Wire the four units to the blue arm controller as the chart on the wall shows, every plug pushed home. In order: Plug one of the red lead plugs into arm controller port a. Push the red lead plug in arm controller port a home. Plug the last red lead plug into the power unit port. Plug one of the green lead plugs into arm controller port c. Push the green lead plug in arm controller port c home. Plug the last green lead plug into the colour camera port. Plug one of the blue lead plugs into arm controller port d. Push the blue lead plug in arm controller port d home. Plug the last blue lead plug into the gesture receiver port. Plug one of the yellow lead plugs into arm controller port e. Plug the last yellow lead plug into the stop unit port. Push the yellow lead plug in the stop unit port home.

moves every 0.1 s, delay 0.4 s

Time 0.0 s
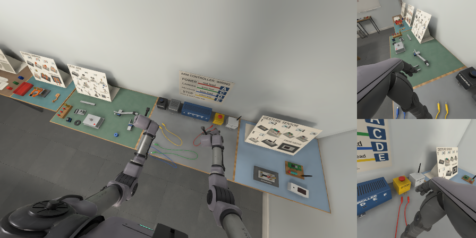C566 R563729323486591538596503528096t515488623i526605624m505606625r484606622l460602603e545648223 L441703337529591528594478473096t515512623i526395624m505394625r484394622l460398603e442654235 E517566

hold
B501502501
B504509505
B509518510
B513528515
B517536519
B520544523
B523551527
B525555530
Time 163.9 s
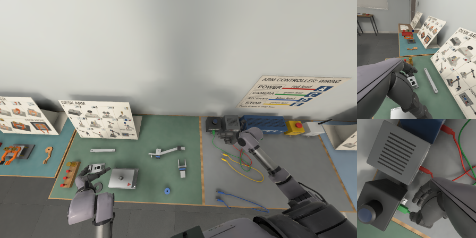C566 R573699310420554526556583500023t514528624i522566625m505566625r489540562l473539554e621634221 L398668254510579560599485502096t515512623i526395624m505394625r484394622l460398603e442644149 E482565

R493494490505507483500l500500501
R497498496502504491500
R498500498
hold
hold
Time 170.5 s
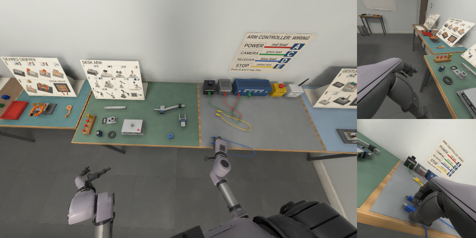C566 R566710298506594534527466590021t515529625i522565626m505565625r489540566l473538560e576647186 L398668254510579560599485503096t515512623i526395624m505394625r484394622l460398603e442645149 E482565

Rt500499500i500498499
Rt500503500i499494499m500496500
hold
Rm500496500
Rt500502500i500496500m500496500
Rt500502500m500496500
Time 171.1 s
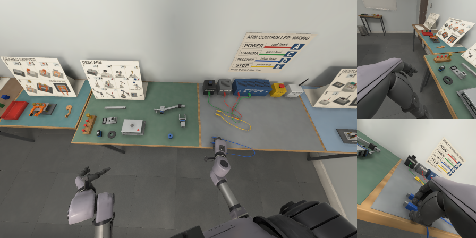C566 R566711298506594534527466590018t515531624i522563625m505565625r489540566l473538560e576647186 L398668254510579560599485502096t515512623i526395624m505394625r484394622l460398603e442644149 E482565

Rt500500501i500496500m500496500
Rt500497500i500501500m500495500
Rt500501500i500499500m500499500l500500499
Rt501510497i500495498m500496498r500500498l500500498
Rt502519493i499490496m500493495r500500497l500500497
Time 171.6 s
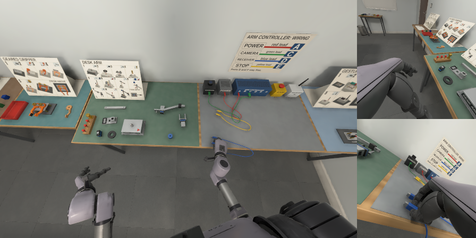C566 R566711298506594534527466590008t515535624i521558625m505559625r489540566l473538560e576647187 L398668254510579560599485502096t515512623i526395624m505394625r484394622l460398603e442644149 E482565

Rt502522492i499489496m500491495
Rt502520492r500500497l500500497
R500497500t502520492i499489496m500491496r500500497
R500494500l500500498
R500487499r500500497l500500498
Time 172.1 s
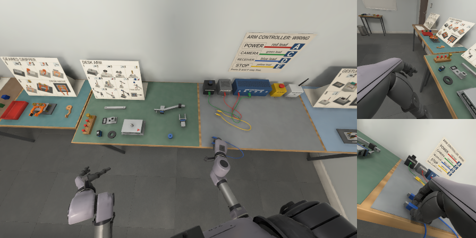C566 R566711298506594534527466590005t515536623i521557625m505557625r489540564l473538558e577647187 L398668254510579560599485502096t515512623i526395624m505394625r484394622l460398603e442644149 E482565

R499481500
R499481500r500501497l500501498
R500485500
R501491500
Rr500501498l500501498
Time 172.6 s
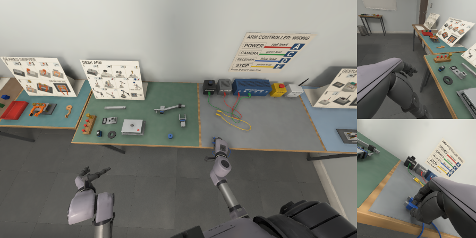C566 R566707298506594534527466590005t515537623i521557625m505557625r489540560l473538554e576646186 L398668254510579560599485502096t515512623i526395624m505394625r484394622l460398603e442645149 E482565

hold
hold
Rr500501499l500501499
hold
R499500500
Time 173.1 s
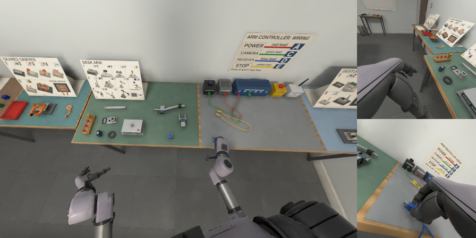C566 R566702298507594534527466590005t515537623i521557625m505557625r488542557l473539552e575646183 L398668254510579560599485502096t515512623i526395624m505394625r484394622l460398603e442644149 E482565

hold
hold
hold
hold
hold
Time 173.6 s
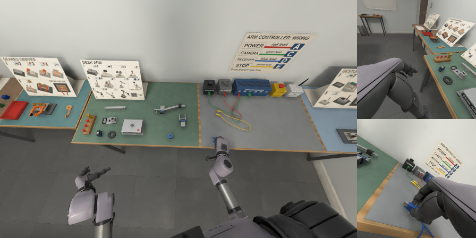C566 R566702298507594534527466590005t515537623i521557625m505557625r488543556l472540551e574646183 L398668254510579560599485502096t515512623i526395624m505394625r484394622l460398603e442644149 E482565

hold
hold
R500499502497503504500t503524489i499486494m500489494
R501499504494507508500t505536480i498480490m500482490
R501498506490510513500t506538479i498478490
R502498506488512515500t506538478m500481489
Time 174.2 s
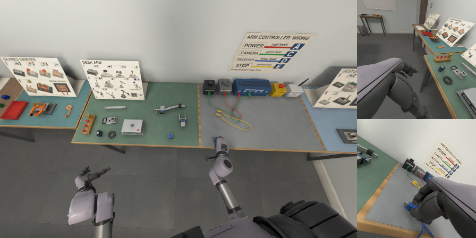C566 R566702298507594534527466590005t515537623i521557625m505557625r488543556l472540551e574646183 L398668254510579560599485502096t515512623i526395624m505394625r484394622l460398603e442645149 E482565

R502498506486514517500
R501498506485515518500i498478489
R501498507485515518500
R502498507485515518500
R503498506485515518500
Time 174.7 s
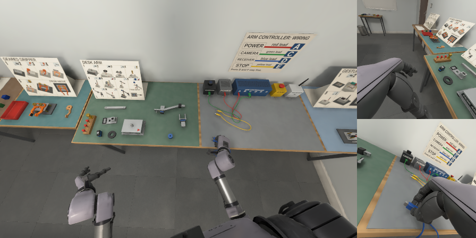C566 R566702300493597522544483588003t515538623i521556625m505556624r488543556l472540551e572648188 L398668254510579560599485502096t515512623i526395624m505394625r484394622l460398603e442644149 E482565

R503498506485515519500
R503499506485515519500
R502499506485515519500
R502500506485515519500
R503500506485515519500
